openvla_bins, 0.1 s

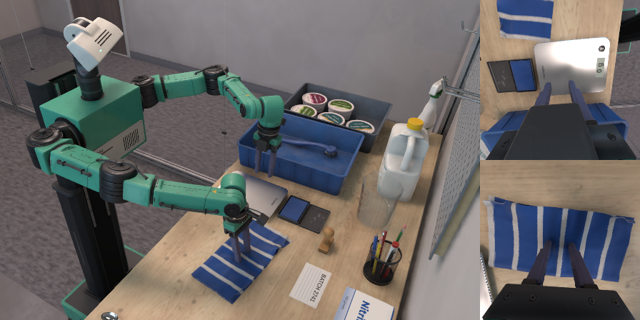R 8 269 1128, 12 85 51, -59 47 -65, 35. L 78 37 1266, -6 83 55, -88 -31 37, 35. Camera 1807, 3 -80 -60

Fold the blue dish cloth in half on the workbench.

128 128 128 128 128 128 79 128 128 128 128 128 128 112
